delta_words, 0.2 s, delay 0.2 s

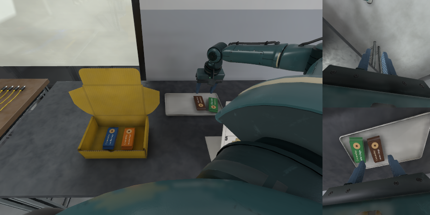R 213 452 556, 0 99 14, -100 0 -1, 60. L -443 386 -22, 0 100 0, -77 0 -64, 30. Base. Head -40 46. Camera 571, 0 72 70, 100 0 0

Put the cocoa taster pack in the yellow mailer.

R left 1 down 23 away 4 tipaway 1 ccw 1 L right 0 B500500500 E500500
